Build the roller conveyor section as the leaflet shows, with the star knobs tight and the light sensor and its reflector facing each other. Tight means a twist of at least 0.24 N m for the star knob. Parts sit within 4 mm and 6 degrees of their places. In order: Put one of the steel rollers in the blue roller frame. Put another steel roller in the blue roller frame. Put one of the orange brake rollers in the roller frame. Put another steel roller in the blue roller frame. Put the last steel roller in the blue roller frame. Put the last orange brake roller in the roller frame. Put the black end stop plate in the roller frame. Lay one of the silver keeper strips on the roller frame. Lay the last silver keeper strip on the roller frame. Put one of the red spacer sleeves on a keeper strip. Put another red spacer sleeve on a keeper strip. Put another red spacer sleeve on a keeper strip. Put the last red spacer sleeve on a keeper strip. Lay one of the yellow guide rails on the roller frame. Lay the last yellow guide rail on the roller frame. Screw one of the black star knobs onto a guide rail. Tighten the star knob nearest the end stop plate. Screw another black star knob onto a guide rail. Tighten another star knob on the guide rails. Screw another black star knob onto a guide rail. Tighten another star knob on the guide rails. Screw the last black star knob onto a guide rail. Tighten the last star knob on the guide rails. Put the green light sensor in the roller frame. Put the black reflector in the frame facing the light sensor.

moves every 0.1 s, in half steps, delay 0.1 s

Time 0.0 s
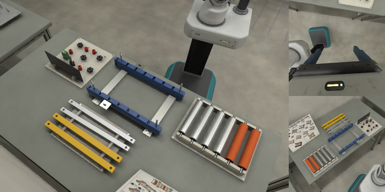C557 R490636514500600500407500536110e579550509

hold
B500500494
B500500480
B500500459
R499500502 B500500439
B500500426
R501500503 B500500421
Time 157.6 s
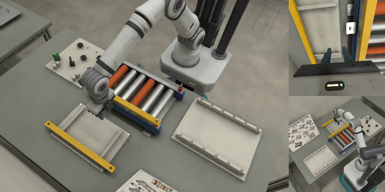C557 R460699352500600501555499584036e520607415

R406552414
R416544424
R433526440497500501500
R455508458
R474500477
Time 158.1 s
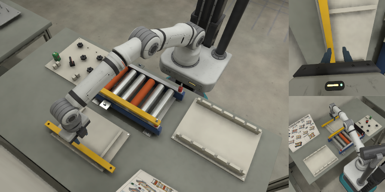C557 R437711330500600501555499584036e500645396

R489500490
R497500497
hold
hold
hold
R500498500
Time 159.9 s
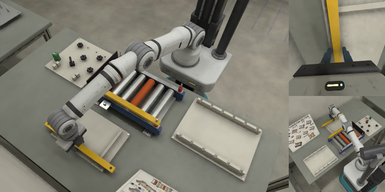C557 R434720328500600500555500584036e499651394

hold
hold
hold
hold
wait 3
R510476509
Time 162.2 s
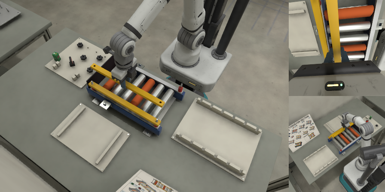C557 R488688391499600500555501584023e551585450

R583508595
R576506588
R564506574
R549508556
R529508535
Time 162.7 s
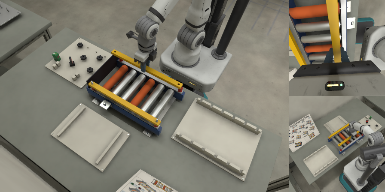C557 R506690412499600500555501584023e567583465

R513508517
R504506506
hold
hold
hold
hold
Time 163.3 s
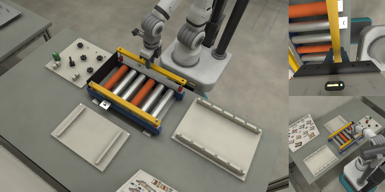C557 R511692417500600500555500584023e571583468

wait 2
R500500500
R500506500
R502510501
R502510501
R502510501
R500512500
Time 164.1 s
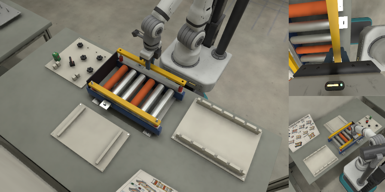C557 R511693417500600500555500584023e570583468

R500512500
R500510500
R500510500
R500510500
R500510500
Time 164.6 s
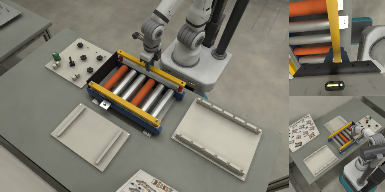C557 R511697417500600500555500584023e569583466

R500510500
R500510500
R500510500
R500510500
R500512500
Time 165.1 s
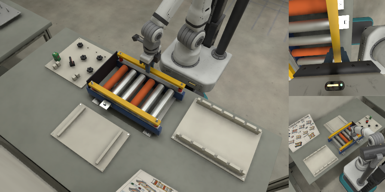C557 R511700417500600500555500584023e566583464

R500512500
R500510500
hold
hold
R500500500
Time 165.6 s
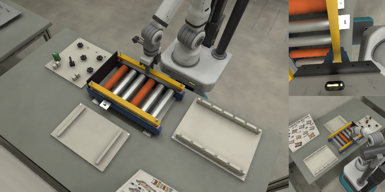C557 R511702417500600500555500584023e565583463

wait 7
R500500500500500500521
hold
hold
hold
hold
hold
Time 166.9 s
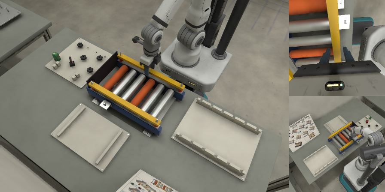C557 R511702417500600500555500584044e565583464

hold
R500490500
R500476500
R493464502500496500500
R482462504500488500500
R453470510500470500500
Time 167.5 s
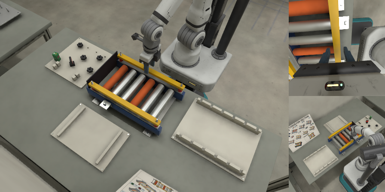C557 R510697418500600500553500585044e568583466

R423480517500448500500
R400488522500434500500
R389488524502428501500
R386488526502424501500
R384488525502424501500
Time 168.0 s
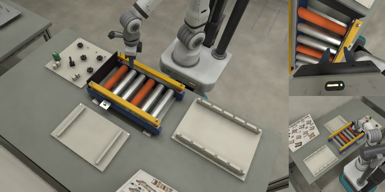C557 R487692422500600500503500600044e559583460

R384488525499424502500
R386490526499424502500
R386496528501424503500
R386504526501424503500
R389526524499426502500
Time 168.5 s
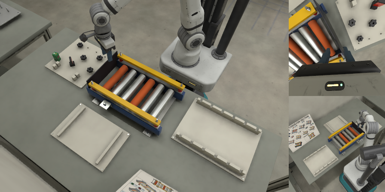C557 R453690429500600500432500574044e533588453

R396550523500432500500
R412566517502442501500
R432570514501456503500
R460566508499472502500
R480560504499486502500
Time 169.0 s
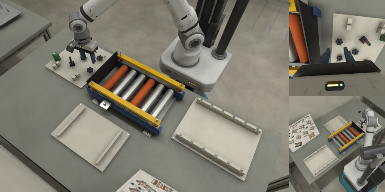C557 R434704434501600500407501536044e514597451

R491544501
R498526499501498503500
R500510500
hold
hold
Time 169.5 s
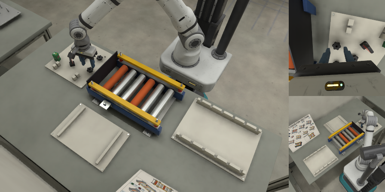C557 R432712434500600500405500532044e508601450

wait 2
R503522499
R503544499498502499500
R501546498
R500534500
R502518501
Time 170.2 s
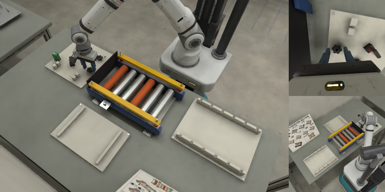C557 R432720434500600499406500533044e505604450

hold
hold
R500500500500500500478
hold
hold
R500498500
